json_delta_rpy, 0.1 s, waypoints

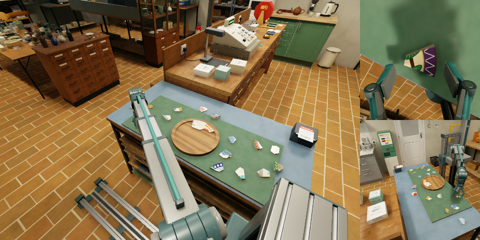R 657 -383 852, 0 0 -100, -77 -64 0, 73. Base. Camera 4 103 1601, 43 -60 -68, -81 -59 0

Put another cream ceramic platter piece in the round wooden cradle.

{"arm": {"position": {"x": 0.0, "y": 0.0, "z": -10.9}, "rotation": {"roll": 0.0, "pitch": 0.0, "yaw": 0.4}}, "base": {"forward": 0.6, "left": -0.1, "turn_left": 0.0}}
